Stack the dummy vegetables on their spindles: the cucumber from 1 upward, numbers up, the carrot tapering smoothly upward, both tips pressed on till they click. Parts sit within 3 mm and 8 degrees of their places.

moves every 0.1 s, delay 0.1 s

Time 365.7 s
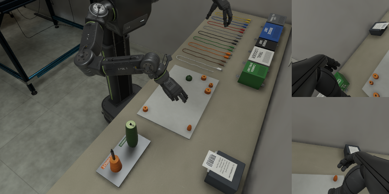C548 R539661398536589528559501419050t513508605i520570605m506570605r492534556l482533550e438639426 L583614471500600500429500570081t513510603i518411604m503410605r489410602l476412586e574575563

R552521548500483499500
R552521549500483499500
R551522549500484499500
R551522549500484499500
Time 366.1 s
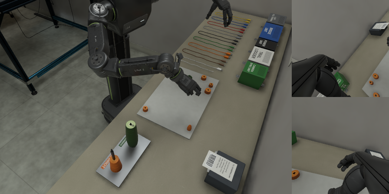C548 R556668413531589534574501433050t513508605i520570605m506570605r492534556l482533550e452643428 L583614471500600500429500570081t513510603i518411604m503410605r489410602l476412586e574575563

R551522549500485499500
R551522548500486499500e552507524
R551524548500487499500e552504527
R545530542500489499500
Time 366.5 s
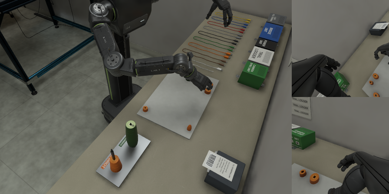C548 R573675429525588540585501447050t513508605i520570605m506570605r492534556l482533550e468647434 L583614471500600500429500570081t513510603i518411604m503410605r489410602l476412586e574575563

R536538534500490499500
R524541523499493499500
R512538513
R504528506499498500500
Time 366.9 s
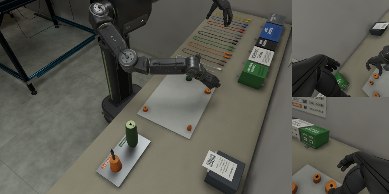C548 R586686441520588543590500457050t513508605i520570605m506570605r492534556l482533550e481649443 L583614471500600500429500570081t513510603i518411604m503410605r489410602l476412586e574575563

hold
R499507501
hold
hold
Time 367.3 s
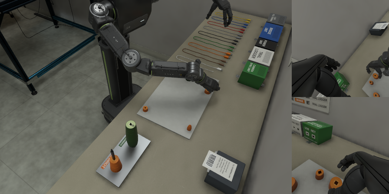C548 R587693442519588543591500459050t513508605i520570605m506570605r492534556l482533550e483652446 L583614471500600500429500570081t513510603i518411604m503410605r489410602l476412586e574575563

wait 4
R498499500
R497499499
hold
R498499500
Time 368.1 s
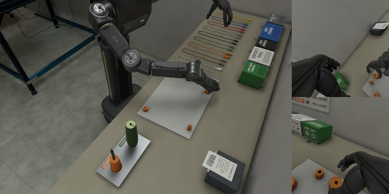C548 R587694442519588543591500459050t513508605i520570605m506570605r492534556l482533550e483652446 L583614471500600500429500570081t513510603i518411604m503410605r489410602l476412586e574575563

hold
hold
R499508501t500505500i500495500m500495500
R498516501
R498518501t500505500i500495500m500495500
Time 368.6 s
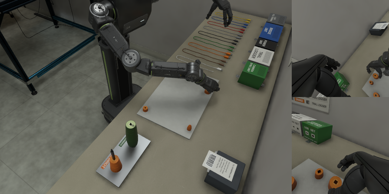C548 R587694442519588543591500459048t513509605i520569605m506569605r492534556l482533550e483652446 L583614471500600500429500570081t513510603i518411604m503410605r489410602l476412586e574575563

R498516501t500504500i500495500m500495500
Rt500504500i500495500m500495500
Rt500504500i500494500m500495500
Rt500504500i500494500m500494500
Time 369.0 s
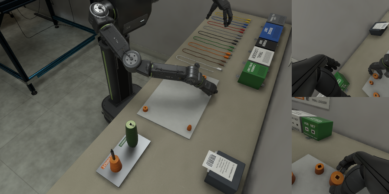C548 R587700442519588543591500459035t513515605i520562605m506563605r492534556l482533550e484654448 L583614471500600500429500570081t513510603i518411604m503410605r489410602l476412586e574575563

R499500501t500504500i500494500m500494500
Rt499500500i500494500m500497500
Rt500505499i499498499m500498499
Rt500511498i499497499m499497498r500500498l500500498
